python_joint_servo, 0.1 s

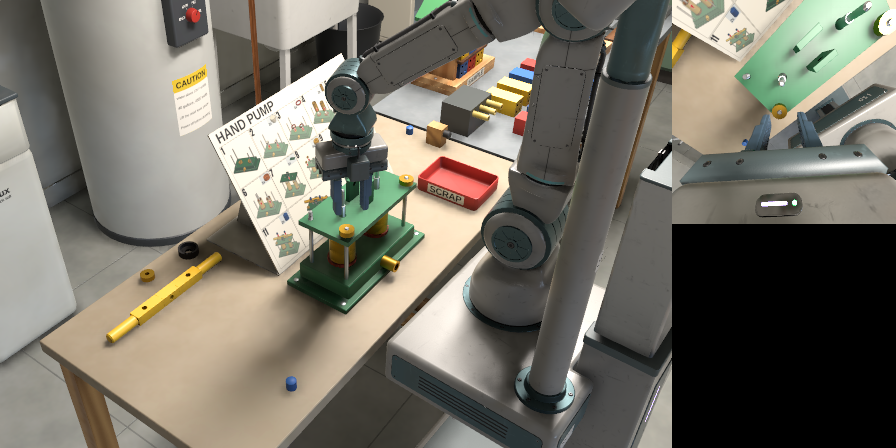R joints -6 -7 14 135 2 52 53, 332 104 210, 0 0 -100, -55 -83 0, 38. Torso joints 505. Base. Camera -292 920 965, 49 -62 -61, -78 -63 0
arm.servo_j([-0.110, -0.127, 0.242, 2.350, 0.031, 0.914, 0.918])
arm.gripper.move(0.038)
torso.move(0.505)
base.move(0.000, 0.000, 0.000)

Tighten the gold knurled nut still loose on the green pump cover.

arm.servo_j([-0.135, -0.095, 0.246, 2.373, 0.023, 0.858, 0.787])
